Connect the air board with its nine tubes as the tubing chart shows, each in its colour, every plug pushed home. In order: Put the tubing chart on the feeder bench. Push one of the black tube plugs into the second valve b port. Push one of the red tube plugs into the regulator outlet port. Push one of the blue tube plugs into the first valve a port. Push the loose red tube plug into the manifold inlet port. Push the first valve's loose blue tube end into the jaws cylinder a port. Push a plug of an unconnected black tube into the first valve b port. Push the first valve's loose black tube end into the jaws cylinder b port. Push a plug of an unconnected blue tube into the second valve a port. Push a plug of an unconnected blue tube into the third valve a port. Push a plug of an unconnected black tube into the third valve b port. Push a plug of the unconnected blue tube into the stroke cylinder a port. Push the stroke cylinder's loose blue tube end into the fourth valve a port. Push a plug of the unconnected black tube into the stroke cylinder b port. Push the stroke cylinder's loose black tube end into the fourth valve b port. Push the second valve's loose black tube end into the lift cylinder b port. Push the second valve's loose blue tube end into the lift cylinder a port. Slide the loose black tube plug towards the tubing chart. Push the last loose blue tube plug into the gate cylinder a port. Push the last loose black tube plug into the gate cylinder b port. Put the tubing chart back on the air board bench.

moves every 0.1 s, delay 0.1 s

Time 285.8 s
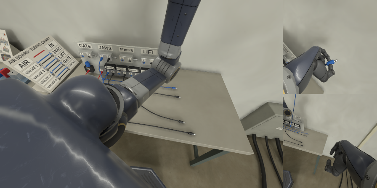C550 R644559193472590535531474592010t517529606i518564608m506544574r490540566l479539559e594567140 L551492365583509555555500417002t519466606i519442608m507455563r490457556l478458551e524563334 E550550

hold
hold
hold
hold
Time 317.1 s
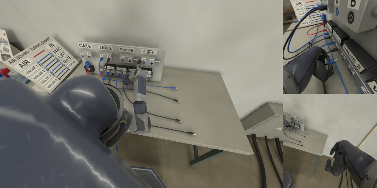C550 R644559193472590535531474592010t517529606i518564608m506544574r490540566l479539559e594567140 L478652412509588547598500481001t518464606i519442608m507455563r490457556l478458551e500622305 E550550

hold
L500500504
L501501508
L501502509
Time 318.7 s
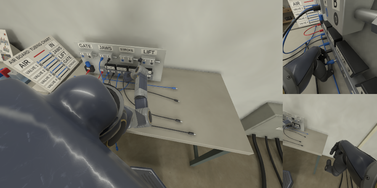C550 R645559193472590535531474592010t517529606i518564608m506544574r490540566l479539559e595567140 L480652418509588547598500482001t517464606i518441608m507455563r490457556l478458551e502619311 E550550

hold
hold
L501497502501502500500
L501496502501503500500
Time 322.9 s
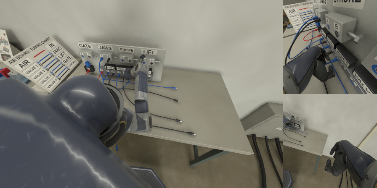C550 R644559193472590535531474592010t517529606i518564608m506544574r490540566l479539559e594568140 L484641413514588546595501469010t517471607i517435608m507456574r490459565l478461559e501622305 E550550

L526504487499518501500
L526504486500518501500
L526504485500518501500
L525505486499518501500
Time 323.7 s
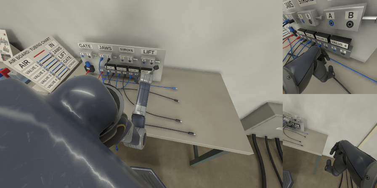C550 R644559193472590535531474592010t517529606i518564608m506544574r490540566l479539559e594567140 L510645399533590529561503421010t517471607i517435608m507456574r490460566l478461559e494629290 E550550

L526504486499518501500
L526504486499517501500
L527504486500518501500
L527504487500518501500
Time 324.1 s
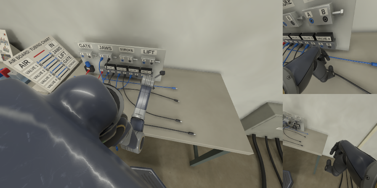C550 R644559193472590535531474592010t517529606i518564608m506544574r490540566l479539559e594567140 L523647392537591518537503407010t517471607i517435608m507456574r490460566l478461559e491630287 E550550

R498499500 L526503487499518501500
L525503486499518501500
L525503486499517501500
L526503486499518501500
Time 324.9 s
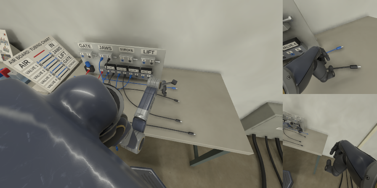C550 R644559193472590535531474592010t517529606i518564608m506544574r490540566l479539559e594568140 L548650379537593495482502402010t517471607i517435608m507456574r490460566l478461559e492629289 E550550

L525503487499516501500
L521502490500514500500
L515501493500511500500
L507501496
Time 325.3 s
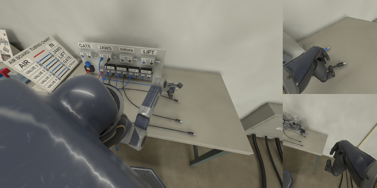C550 R644559193472590535531474592010t517529606i518564608m506544574r490540566l479539559e594568140 L559652373533593486458501409010t517471607i517435608m507456574r490460566l478461559e495628292 E550550

hold
hold
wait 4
L498499501
hold
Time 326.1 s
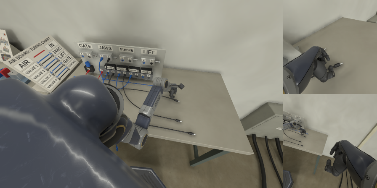C550 R644559193472590535531474592010t517529606i518564608m506544574r490540566l479539559e594568140 L561652372532593484454500411010t517471607i517435608m507456574r490460566l478461559e495628292 E550550

L498500500
hold
L499502500500501500500t500502500i500498500
L503513498
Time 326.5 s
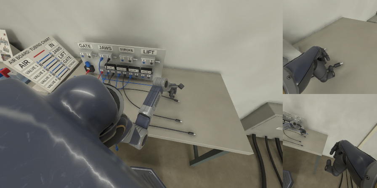C550 R644559193472590535531474592010t517529606i518564608m506544574r490540566l479539559e594568140 L561652372532593484454500411010t517471607i517435608m507456574r490460566l478461559e495628292 E550550

L506524497500501500500
L507525497500502500500
L505521497
L504516497
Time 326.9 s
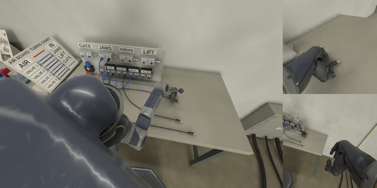C550 R644559193472590535531474592010t517529606i518564608m506544574r490540566l479539559e594568140 L564662371531593483452500412013t517472607i517434608m507456574r490460566l478461559e495628291 E550550

L502512497
L500506498
hold
L499504499499500500500
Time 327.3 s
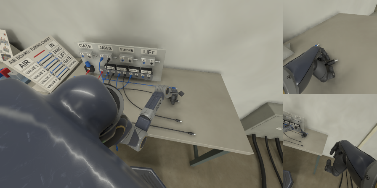C550 R644559193472590535531474592010t517529606i518564608m506544574r490540566l479539559e594568140 L565665370532593483452500412012t517472606i518434608m507456574r490460566l478461559e494628291 E550550

hold
L499503499
hold
Lt501501501
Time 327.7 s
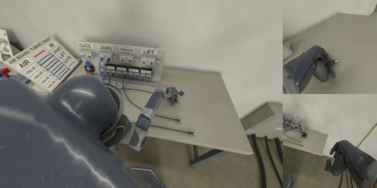C550 R644559193472590535531474592010t517529606i518564608m506544574r490540566l479539559e594568140 L565665370532593483452500412012t517472606i518434608m507456574r490460566l478461559e495628291 E550550

Lt500496501i500505500
hold
hold
Lt500497500i501505500
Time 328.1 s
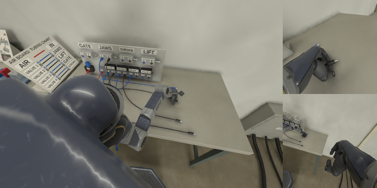C550 R644559193472590535531474592010t517529606i518564608m506544574r490540566l479539559e594568140 L565665370532593483452500412007t518470606i518438608m507456574r490460566l478461559e495628291 E550550

Li501505500
Lt500498500
Lt500501500i500501500
Lt500491496i501508495m500500498r500500498l501500499
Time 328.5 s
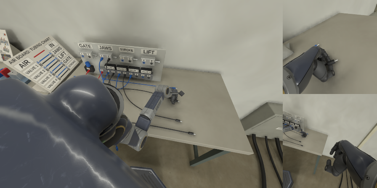C550 R644559193472590535531474592010t517529606i518564608m506544574r490540566l479539559e594568140 L565665370532593483452500412004t518468606i519441608m507456574r490460566l478461559e495628291 E550550

L499501500499500499500t502483491i503515490m500500497r500500497l501499497
L498492501498499496500t502479488i504518487m500500497
L497485504497497494500t503481490i504517489m500500497r500500497
L496487509498491495500t502484493i503515492m500500497r500500497l501500498
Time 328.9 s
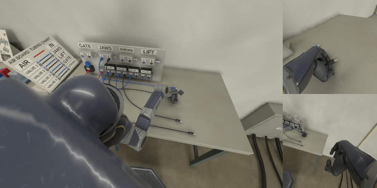C550 R644559193472590535531474592010t517529606i518564608m506544574r490540566l479539559e594567140 L565663370535592481453500412001t518465604i519443606m507456571r490460563l479460557e494628291 E550550

L495491515499485497500t501489496i502512495m500500497l500500498
L495496516499482499500t501492497i502509496m500500497r500500497l500500498
L495497517500482500500i502510495m500500497l500500498
L492497517500482501500m500500497r500499497l500499498
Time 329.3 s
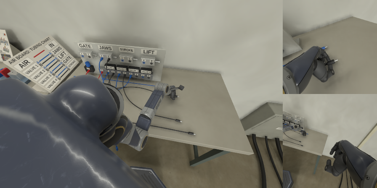C550 R644559193472590535531474592010t517529606i518564608m506544574r490540566l479539559e594567140 L564660377542590488475499403002t518466606i519442608m507456567r490460560l479460554e495628291 E550550

L488496517500482501500
L480496517500482500500m500500497r500499498l500499498
L471496518501482500500
L460497517501483500500m500499498r500499498l500499499
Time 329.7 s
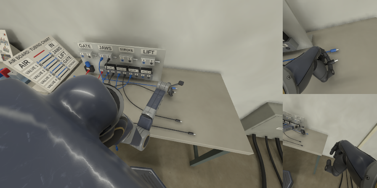C550 R644559193472590535531474592010t517529606i518564608m506544574r490540566l479539559e594567140 L559659384543590499499499400002t518466606i519442608m507456565r490459558l478459552e497628291 E550550

L453497515500484500500
L448497513500485500500
L449497509500486499500
L453496507500485499500
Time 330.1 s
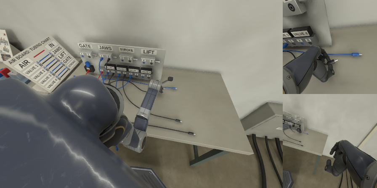C550 R644559193472590535531474592010t517529606i518564608m506544574r490540566l479539559e594568140 L536657392542590512527500404002t518466606i519442608m507455563r490458556l478458551e494629289 E550550

L458495506501483500500
L464495506501482500500
L469496505500482499500t501491495i502511494r499499500
L473496505500482499500
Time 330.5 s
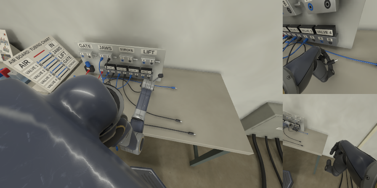C550 R644559193472590535531474592010t517529606i518564608m506544574r490540566l479539559e594568140 L519655395539589523551500414002t518466606i519442608m507455563r490458556l478458551e491630287 E550550

L476495505501481500500t501491496i502510494
L478494505501482500500
L479495504501482500500
L478496504500482500500
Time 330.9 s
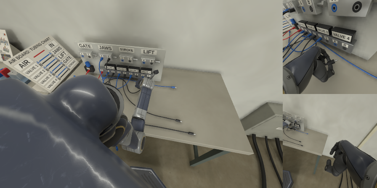C550 R644559193472590535531474592010t517529606i518564608m506544574r490540566l479539559e594567140 L508653397531589534573501432002t518466606i519442608m507455563r490457556l478458551e493629287 E550550

L478496504500482499500
L477496504501482499500e512496508
L478496505501482500500
L478496505500482500500
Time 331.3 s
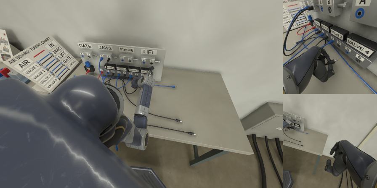C550 R644559193472590535531474592010t517529606i518564608m506544574r490540566l479539559e594567140 L498651399521588542589500455002t518466606i519442608m507455563r490457556l478458551e497628290 E550550

L479496507501483499500
L484499512501485500500
L490503517500489500500
L497507520500494500500
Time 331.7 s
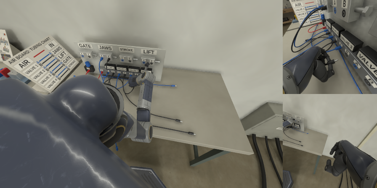C550 R644559193472590535531474592010t517529606i518564608m506544574r490540566l479539559e594567140 L490650404511588547597500478002t518466606i519442608m507455563r490457556l478458551e502625296 E550550

L501509518
L501505510
hold
hold
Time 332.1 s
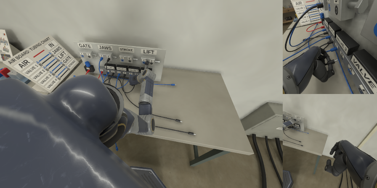C550 R644559193472590535531474592010t517529606i518564608m506544574r490540566l479539559e594567140 L491653410509588547598500481002t518466606i519442608m507455563r490457556l478458551e504621303 E550550

hold
hold
hold
L499501500
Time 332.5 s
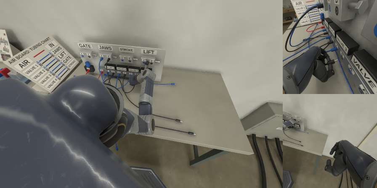C550 R644559193472590535531474592010t517529606i518564608m506544574r490540566l479539559e594567140 L491652410509588548598500481002t518466606i519442608m507455563r490457556l478458551e504621303 E550550

L499501499
hold
hold
L497500508
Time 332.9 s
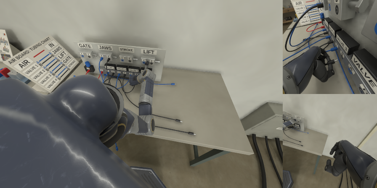C550 R644559193472590535531474592010t517529606i518564608m506544574r490540566l479539559e594567140 L491653410509588548598500481002t518466606i519442608m507455563r490457556l478458551e504621303 E550550

L496501514
L497501511
L498500505
L498500503
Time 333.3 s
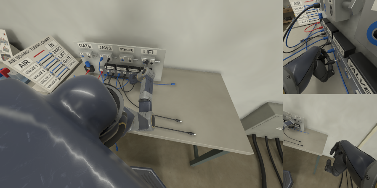C550 R644559193472590535531474592010t517529606i518564608m506544574r490540566l479539559e594567140 L490653414509588547598500481002t518466606i519442608m507455563r490457556l478458551e505619306 E550550

L499499503
L500499503
L500498503
L500497503
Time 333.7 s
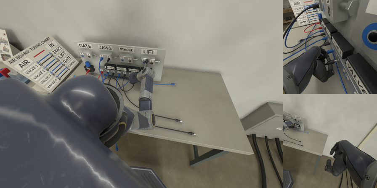C550 R644559193472590535531474592010t517529606i518564608m506544574r490540566l479539559e594567140 L490653415509588547598500481002t518466606i519442608m507455563r490457556l478458551e505619308 E550550

L501496503t503489495i502512493
L502496503t503487493i502514491
L502496503t503485492i502516489
L502496503t503483490i501518487
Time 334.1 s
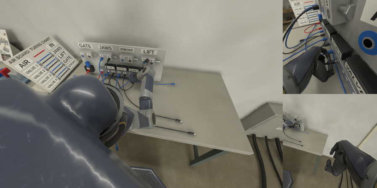C550 R644559193472590535531474592010t517529606i518564608m506544574r490540566l479539559e595567140 L490652416509588547598500481002t518466606i521442608m507455563r490457556l478458551e506618309 E550550

Lt504481489i503520486
Lt505480488i504520486
hold
hold
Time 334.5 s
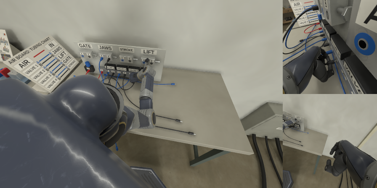C550 R644559193472590535531474592010t517529606i518564608m506544574r490540566l479539559e594567140 L491651416509588547598500481002t517466606i518443607m507455563r490457556l478458551e506618309 E550550

L501499505500498499500
L501499508500496499500
L501498509501497500500
L501497510
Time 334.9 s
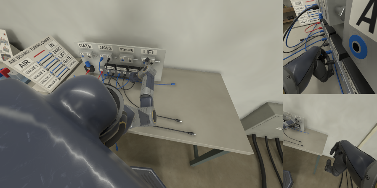C550 R644559193472590535531474592010t517529606i518564608m506544574r490540566l479539559e594567140 L491652417508588547599500484002t517465605i518443607m507455563r490457556l478458551e507616311 E550550

L501497510
L501496509
L501497509
hold
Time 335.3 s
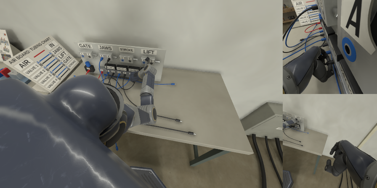C550 R644559193472589535531474592010t517529606i518564608m506544574r490540566l479539559e594567141 L491652419507588547599500486001t516465605i518443607m507455563r490457556l478458551e507615314 E550550

L501498509t504480488
L502498510
L503498510
L503497509
